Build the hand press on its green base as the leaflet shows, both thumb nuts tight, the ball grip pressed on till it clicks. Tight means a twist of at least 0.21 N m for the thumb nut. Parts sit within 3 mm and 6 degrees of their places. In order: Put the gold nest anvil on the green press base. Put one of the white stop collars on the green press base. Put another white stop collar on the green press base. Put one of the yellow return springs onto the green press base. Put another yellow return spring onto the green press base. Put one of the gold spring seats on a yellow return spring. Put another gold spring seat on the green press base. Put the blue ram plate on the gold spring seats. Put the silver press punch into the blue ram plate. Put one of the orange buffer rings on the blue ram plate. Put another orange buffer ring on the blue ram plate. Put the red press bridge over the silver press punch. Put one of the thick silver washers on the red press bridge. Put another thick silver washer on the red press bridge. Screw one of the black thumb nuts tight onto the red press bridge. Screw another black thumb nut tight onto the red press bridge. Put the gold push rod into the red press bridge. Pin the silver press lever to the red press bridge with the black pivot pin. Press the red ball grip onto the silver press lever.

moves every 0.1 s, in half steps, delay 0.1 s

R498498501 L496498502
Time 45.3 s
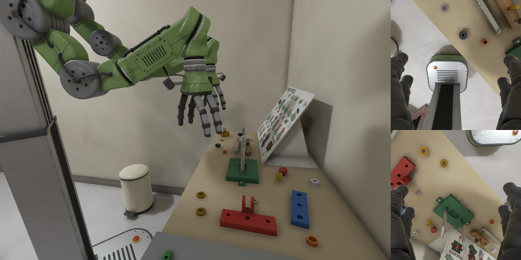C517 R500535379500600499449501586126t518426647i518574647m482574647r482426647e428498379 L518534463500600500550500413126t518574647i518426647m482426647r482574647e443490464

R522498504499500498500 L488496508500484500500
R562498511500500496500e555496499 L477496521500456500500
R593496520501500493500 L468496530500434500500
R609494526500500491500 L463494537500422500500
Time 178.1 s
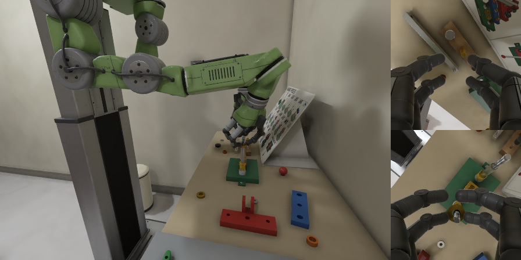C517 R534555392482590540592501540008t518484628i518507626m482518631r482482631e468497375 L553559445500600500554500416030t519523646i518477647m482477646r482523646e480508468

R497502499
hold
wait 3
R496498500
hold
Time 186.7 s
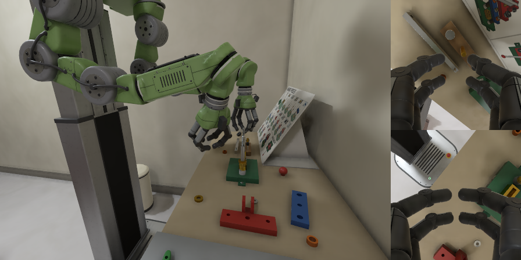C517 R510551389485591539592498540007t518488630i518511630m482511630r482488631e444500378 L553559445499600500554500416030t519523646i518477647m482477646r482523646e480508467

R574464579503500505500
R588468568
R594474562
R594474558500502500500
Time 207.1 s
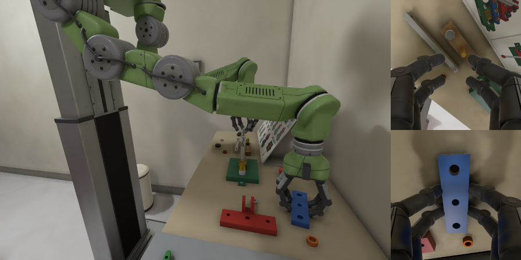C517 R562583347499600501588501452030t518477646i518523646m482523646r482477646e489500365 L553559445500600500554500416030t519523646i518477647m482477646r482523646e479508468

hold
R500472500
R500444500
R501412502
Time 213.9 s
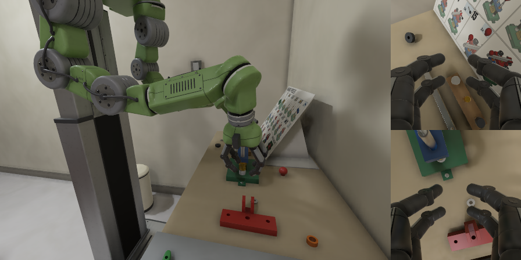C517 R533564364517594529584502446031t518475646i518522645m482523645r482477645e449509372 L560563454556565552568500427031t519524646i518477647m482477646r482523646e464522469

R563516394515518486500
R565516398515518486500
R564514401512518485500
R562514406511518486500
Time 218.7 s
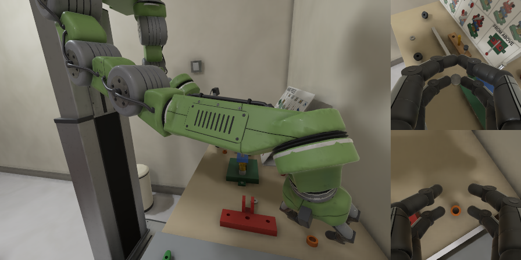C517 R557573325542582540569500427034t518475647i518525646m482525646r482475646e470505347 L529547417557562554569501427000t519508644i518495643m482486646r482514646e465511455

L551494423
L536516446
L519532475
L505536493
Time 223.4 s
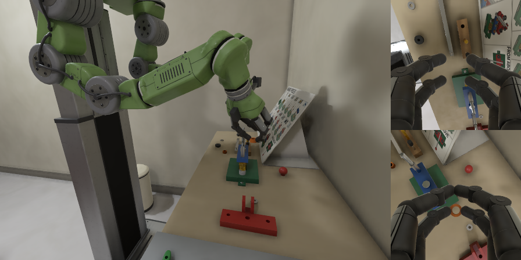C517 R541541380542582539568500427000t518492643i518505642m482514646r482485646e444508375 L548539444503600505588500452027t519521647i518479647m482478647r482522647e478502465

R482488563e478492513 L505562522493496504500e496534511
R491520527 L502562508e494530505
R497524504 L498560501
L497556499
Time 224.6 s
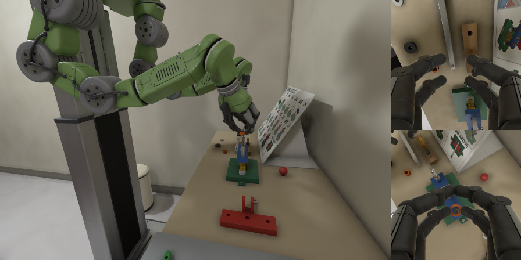C517 R538541390541582540569501427000t518492643i518505642m482514646r482485646e438508378 L549558447500600500589500454027t519521647i518479647m482478647r482522647e476513469

hold
L498498501
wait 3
R499504498
R497508499
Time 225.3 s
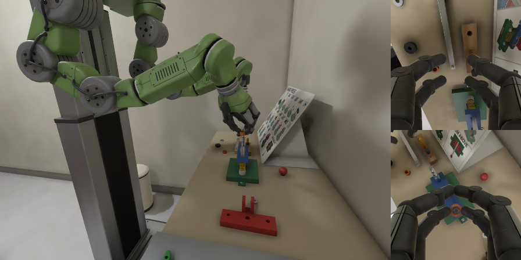C517 R538541390541582540569501427000t518492643i518505642m482514646r482485646e438508378 L549558448500600500589500454027t519521647i518479647m482478647r482522647e476513469

R497516499
R497528499
R497540499
R497538499
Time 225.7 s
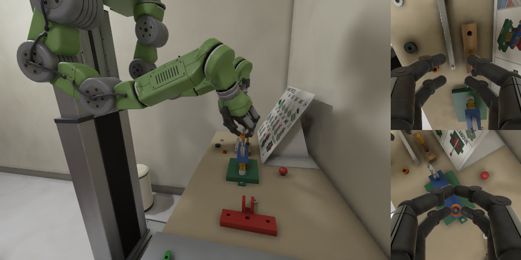C517 R538545390541582540569501428000t518492643i518505642m482514646r482485646e438510378 L549558448500600500589500454027t519521647i518479647m482478647r482522647e476513469

R497528499
R498516501
R498512501
hold
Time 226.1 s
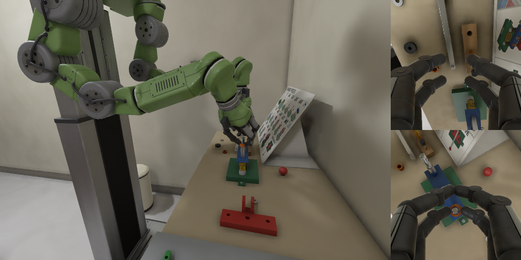C517 R538551390541582540569501427000t518492643i518505642m482514646r482485646e437512378 L549558448500600500589500454027t519521647i518479647m482478647r482522647e476513469

hold
hold
hold
R497502499
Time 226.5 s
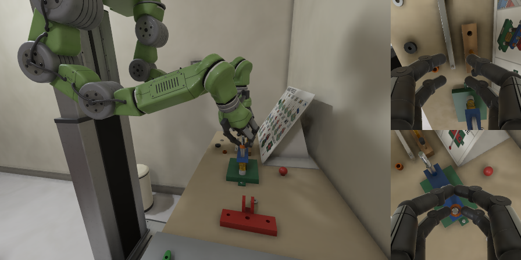C517 R538552390541582540569501427000t518492643i518505642m482514646r482485646e437512378 L549558448500600500589500454027t519521647i518479647m482478647r482522647e476513469

R497510499
R497526499
R497538499
R497538499
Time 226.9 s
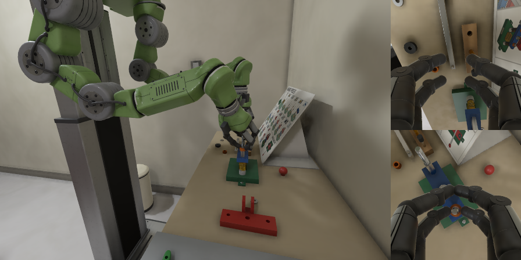C517 R538556389541582540569501428000t518492643i518505642m482514646r482485646e436513378 L549558448500600500589500454027t519521647i518479647m482478647r482522647e476513469

R497526499
R500512500
hold
Rt500503499i500496499m500488495r500513495
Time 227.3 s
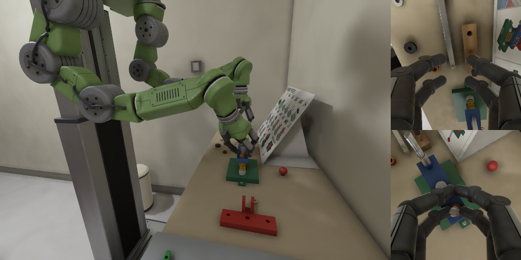C517 R538560389541582540569501428000t518493643i518504642m482512645r482486645e436514379 L549558448500600500589500454027t519521647i518479647m482478647r482522647e476513469

hold
L496502500504500498500t500502500i500498500m500498500r500502500
Rt500499500i500501500m500492497r500509497 L475516495521500489500t500504500i500496500m500497500r500503500
Rt500491502i500511503m500502500r500499500 L450534489543500478500
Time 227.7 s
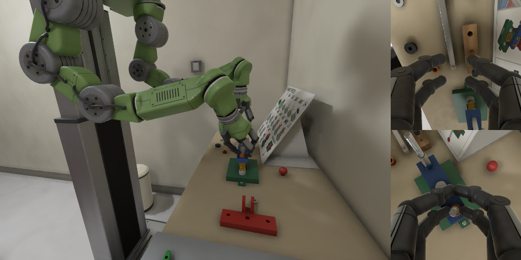C517 R538560389541582540569501427000t518492644i518504643m482513645r482485646e436514379 L549559448501600502589500454029t519522647i518478647m482477647r482523647e476513469

Rt500486503i500517504m500509501r500493501 L429546484561500469500
R498494501t500488502i500516503m500510501r500492501 L424548482564500468500
R498472501t500493501m500510501r500492501 L439548486552500474500
R500444500m500505500 L458548492536500482500
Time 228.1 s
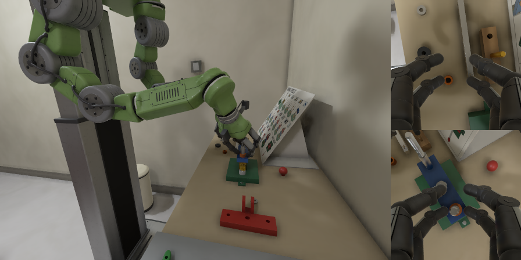C517 R538559389541582540569501427025t518479646i518520646m482521646r482479646e436514378 L535568445521589541589500454034t519525647i518475647m482475647r482525647e464517469

R501416497500494500500m500501500r500499500 L479530497518500491500
R500406496498486501500m500499500 L490512498
R495430485494462505500
R491470473488438508500
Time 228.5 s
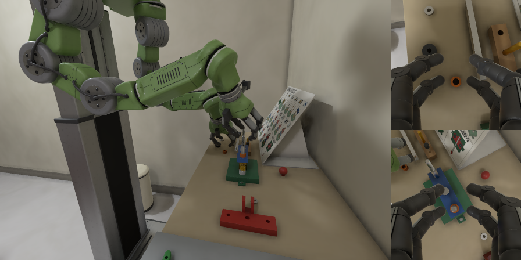C517 R538543388538582542574500432029t518477647i518523647m482524646r482476647e439509378 L532573445526582551589500454035t519525647i518475647m482475647r482525647e462520469

R491496464486424507500
R491510464486420507500
R489516465485422505500
R488516468483422502500
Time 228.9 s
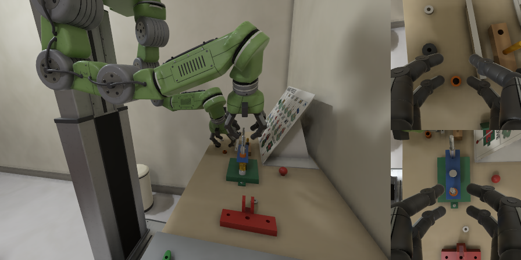C517 R536543382510588546598500479030t518477647i518523647m482523646r482476647e453502373 L532573445526582551589500454035t519525647i518475647m482475647r482525647e462520469

R487516469481422498500
R487516471482422496500
R487516471482424491500e523484502
R487514469482426487500e505484506
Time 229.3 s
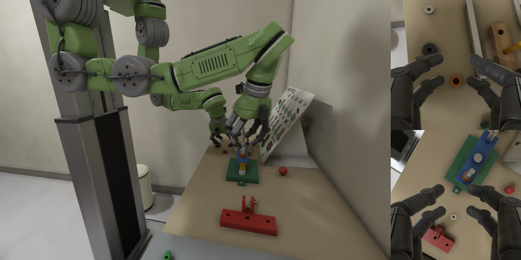C517 R533547375489593535594499534030t518477647i518523647m482523646r482476647e464498371 L532573445526582551589500454035t519525647i518475647m482475647r482525647e462520469

R487516469482426487500e497490508 Le500504500
R485518470483424488500e497500508
R485518470487422491500e499504507
R487518469488422495500e496506506
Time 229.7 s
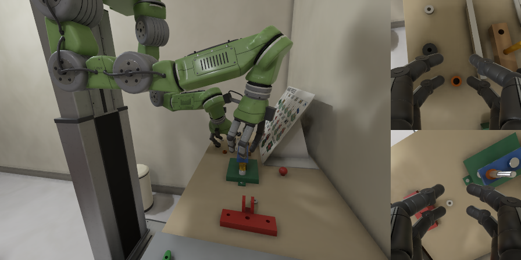C517 R530551367484597516563498578030t518477647i518523647m482523646r482476647e464496372 L532573445526582551589500454035t519525647i518475647m482475647r482525647e462520469

R485520470490422494500e487522506 Le502498499
R485516470494422487500
R483514466496422484500
R482514464498422483500
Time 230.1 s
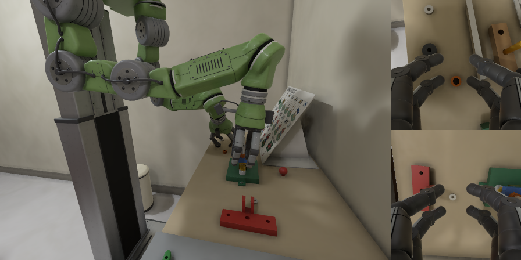C517 R527555360486599502513500599030t518477647i518523647m482523646r482476647e462500374 L532573445526582551589500454035t519525647i518475647m482475647r482525647e462520469

R482516464499422485500
R485516465502424486500
R487514471504432489500
R490512476504446491500
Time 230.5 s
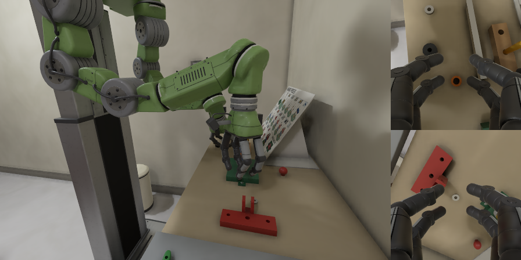C517 R524558353497600498459501591030t518477647i518523647m482523646r482476647e454510373 L532573445526582551589500454035t519525647i518475647m482475647r482525647e462519469

R493506486502468495500
R496502496501488497500
hold
hold
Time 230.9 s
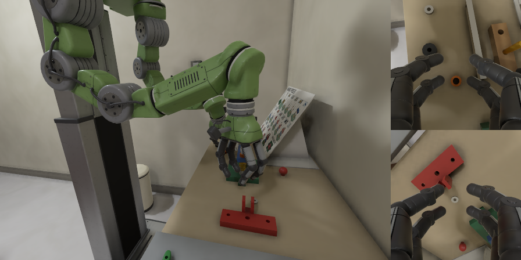C517 R524559350501600499442501582030t518477647i518523647m482523646r482476647e452514372 L532573445526582551589500454035t519525647i518475647m482475647r482525647e462519469

hold
hold
L497520499
L498540496
L498540496
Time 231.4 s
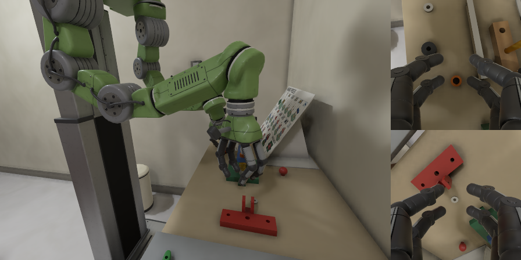C517 R524559350500600499442501582030t518477647i518523647m482523646r482476647e452514373 L532575445526582551589500454035t519525647i518475647m482475647r482525647e462520469

L501524497
L499512498
R498498501 Lt500496500i500503500m500504500r500496500
L496506502t500491500i500509500m500510500r500491500
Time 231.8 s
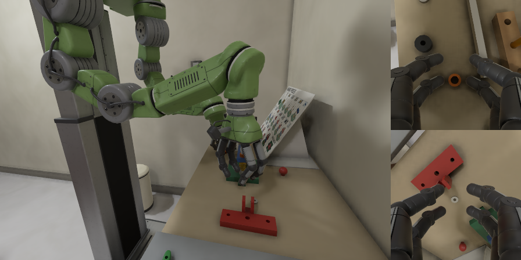C517 R524559350500600499442501582030t518477647i518523647m482523646r482476647e452514372 L532580444526582551589500454034t519525647i518475647m482475647r482524647e463522468

Lt500487500i500512500m500513500r500488500
Lt500496498i500506498m500507498r500493498
L497508504t500493497i500511496m500513496r500488496
Lt500490496i500515494m500517494r500484494
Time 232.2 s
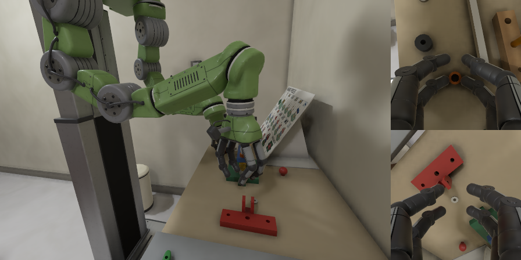C517 R524559350500600499442501582030t518477647i518523647m482523646r482476647e452514372 L532580444526582551589500454014t519515646i518485646m482483646r482515646e463522468

hold
Lm500515495r500485495
hold
Li500504499
Lt500502500i500499500m500509496r500491496
Lt500510502i500489503m500499500r500502500
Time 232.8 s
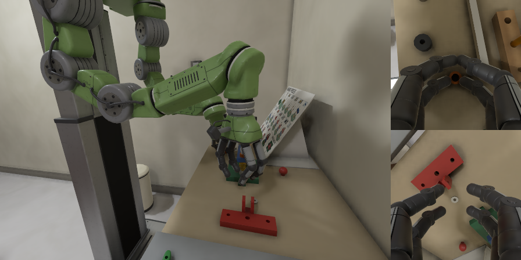C517 R524559350500600499442501582030t518477647i518523647m482523646r482476647e452514372 L532580444526582551589500454000t519507644i518495643m482486646r482513646e463522468

Lt500515503i500483504m500492501r500509501
L497504504t500513502i500484503m500490501r500511501
Lm500489501r500511501
Lm500489501r500511501
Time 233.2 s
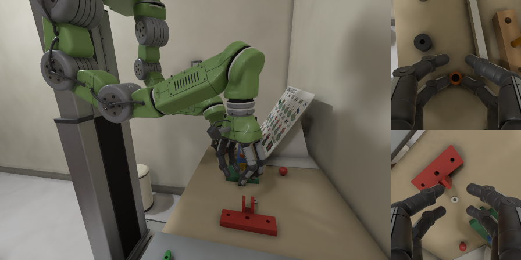C517 R524559350500600499442501582030t518477647i518523647m482523646r482476647e452514372 L532580444526582551589500454024t519521646i518481646m482483645r482517645e463522468

Lm500491502r500509502
Lm500492502r500508502
L496504506
L497506508m500494502
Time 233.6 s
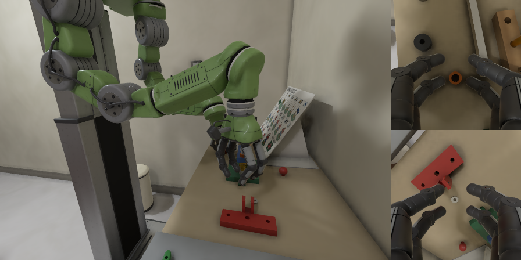C517 R524559350500600499442501582030t518477647i518523647m482523646r482476647e452514372 L532580444526582551589500454031t519524646i518477646m482476646r482524646e463522468

L498506510m500495502
L499506512r500504502
Lm500496502r500503502
hold
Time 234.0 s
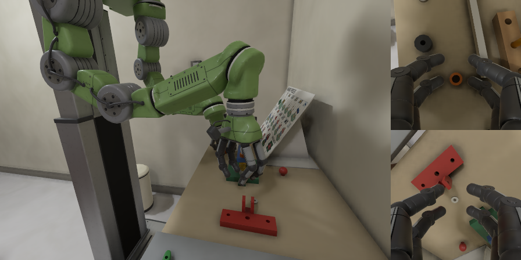C517 R523559350501600499442501582030t518477647i518523647m482523646r482476647e452514372 L532580444526582550589500454031t519524646i518477646m482475646r482526646e463522468

Lm500497502r500501501
Lm500498501
Lr500500501
L498508510m500499501
L498506510t500498500i500502500m500502500r500497500
L498506510t500492500i500508500m500509500r500491500
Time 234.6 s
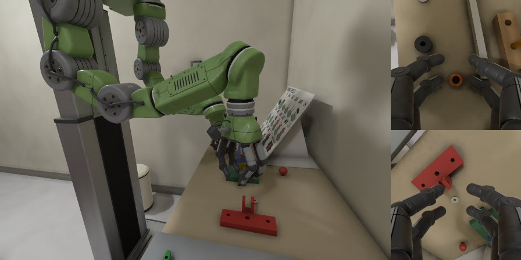C517 R524559350500600499442501582030t518477647i518523647m482523646r482476647e452514372 L532580444526582550589500454031t519524646i518477646m482475647r482526647e463522469

L499504507t500489500i500511500m500513500r500487500
Lt500496500i500504500m500506500r500493500
Lt500496499i500506498m500507498r500492498
Lt500493497i500511496m500511495r500488495
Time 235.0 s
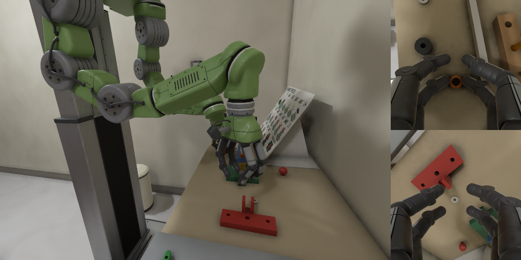C517 R524559350500600499442501582030t518477647i518523647m482523646r482476647e452514372 L533580445526582550589500454014t519515646i518485646m482483647r482518647e462522469

Lt500491496i500513495m500514494r500485494
Lm500513495
L497502504t500497499i500505498m500512496
hold
Li500503499
hold
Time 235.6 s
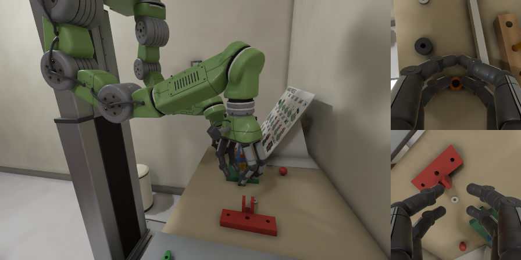C517 R524559350500600499442501582030t518477647i518523647m482523646r482476647e452514372 L533580445526582551589500454000t519508644i518495643m482486645r482515645e462522469

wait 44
L499478503m500511496r500488496
L499452503
L499422498500502500500i500502499m500510496r500489496
L496408497t500499499
L504396482500506500500t500499499
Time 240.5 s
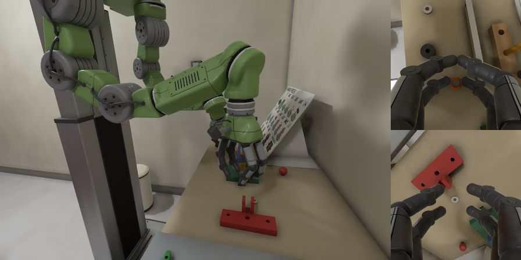C517 R524559350500600499442501582030t518477647i518523647m482523646r482476647e452514372 L533572445526582550589500454000t519508644i518495643m482486646r482515646e462519469

L513396464500510500500t500499500
L525408438503514501500
L532424417503516501500m500510497
L535436404500520500500
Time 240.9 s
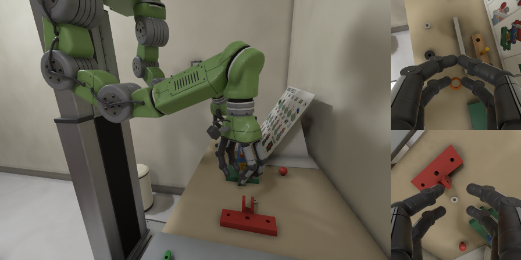C517 R524559350500600499442501582030t518477647i518523647m482523646r482476647e452514372 L535551438530582549585500448000t519508644i518495643m482486645r482515646e466511465

L533442401500520500500r500489497
L529450407500520500500
L526462418497518499500
L517492449497512499500
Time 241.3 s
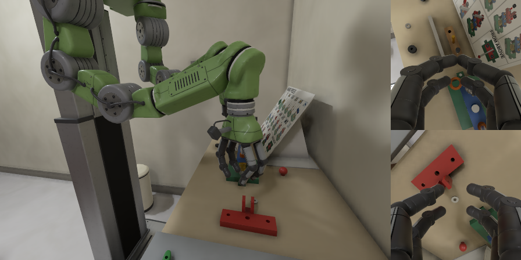C517 R524559350500600499442501582030t518477647i518523647m482523646r482476647e452514373 L543539418536582545578501437000t519508644i518495643m482485646r482515646e475503451

L505520479
L499524498
hold
Lr500490496
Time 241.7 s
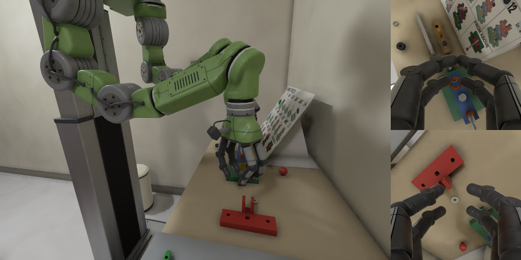C517 R524559350500600499442501582030t518477647i518523647m482523646r482476647e452514373 L545541411538582543574501433000t519508644i518495643m482485646r482515646e477503446

hold
L499500503
L499500507
L501502511
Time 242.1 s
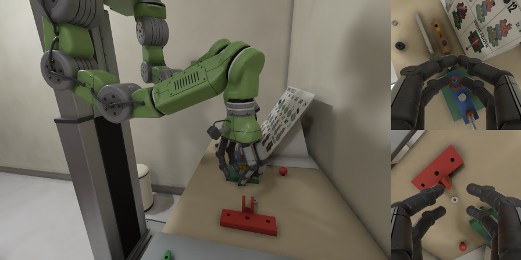C517 R524559350500600499442501582030t518477647i518523647m482523646r482476647e452514373 L545541411538582542574500433000t519508644i518495643m482485646r482515646e477504446

L500506509
L498512505
L497528504
L496542502
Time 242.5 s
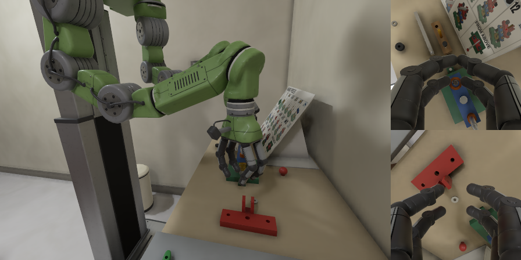C517 R524559350500600499442501582030t518477647i518523647m482523646r482476647e452514373 L545542412538582542574500433000t519508644i518495643m482485646r482515646e477505447

L496540502
L498528501
L499518503
L499512503
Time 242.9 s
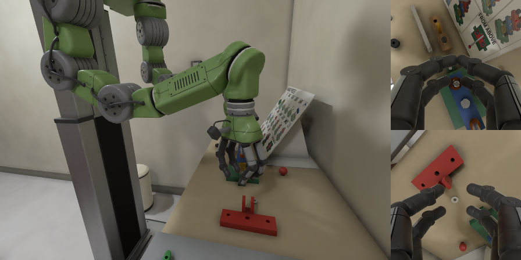C517 R524559350500600499442501582030t518477647i518523647m482523646r482476647e452514373 L545550412538582543574500433000t519508644i518495643m482485646r482515646e476509448

hold
hold
hold
hold
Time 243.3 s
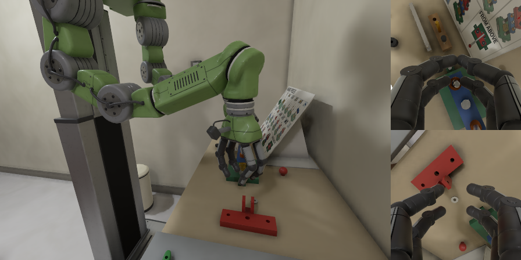C517 R523559350501600499442501582030t518477647i518523647m482523646r482476647e452514372 L545551412538582542574500433000t519508644i518495643m482485646r482514645e476509448

L501506502
L501510502m500510496
L499520503
L497532504
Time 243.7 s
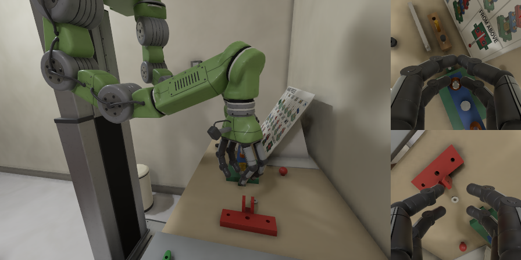C517 R524559350500600499442501582030t518477647i518523647m482523646r482476647e452514372 L545552412538582543574500433000t519508644i518495643m482485646r482515646e476510448

L496536502
L498530501
L498516501
hold
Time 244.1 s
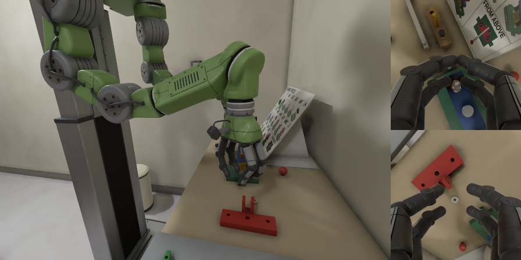C517 R524559350500600499442501582030t518477647i518523647m482523646r482476647e452514373 L545559412538582543574500433000t519508644i518495643m482486646r482515646e476513448

hold
hold
Lt500503501i500497501m500505498r500494498
Lt500509502i500489503m500497500r500502500
Lt500514503i500484504m500492501r500508501
